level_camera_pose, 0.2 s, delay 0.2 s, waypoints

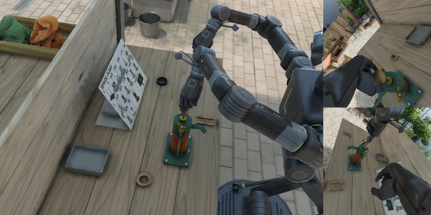R 246 897 1234, -5 100 -7, -66 -9 -75, 10, tips 15 29 124, 15 64 126, 7 44 74, -9 40 66, -21 39 59. L 153 928 937, 1 100 0, 44 0 90, 25, tips 16 -19 124, 15 -73 125, 7 -44 74, -10 -41 66, -21 -40 59. Base. Camera 2000, 4 71 70, 100 -6 0
R561724558495600493434491425010t500500500i500500500m500500500r500500500l500500500 L538732484501600500544500590025t500500500i500500500m500500500r500500500l500500500 B500500500

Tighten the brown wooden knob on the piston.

R561724559495600493434491425010i499500500 L538732484500600499575500566008t501474494i503524494m500500495r500500495l500500496
